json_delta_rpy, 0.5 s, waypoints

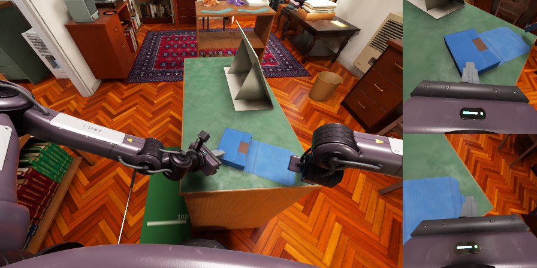R 424 -338 38, 48 -36 -80, -37 -91 19, 0. L 452 -46 44, 57 -60 -56, -73 -69 1, 0. Base. Camera 129 -9 548, 63 6 -77, 9 -100 -1

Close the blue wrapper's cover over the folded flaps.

{"right": {"position": {"x": -1.7, "y": -3.3, "z": -23.0}, "rotation": {"roll": -0.6, "pitch": -0.2, "yaw": -2.0}}, "left": {"position": {"x": -0.8, "y": 1.3, "z": -6.7}, "rotation": {"roll": 0.9, "pitch": 0.7, "yaw": 0.0}, "grip": 0.01}, "base": {"forward": 0.0, "left": -0.1, "turn_left": 0.0}}
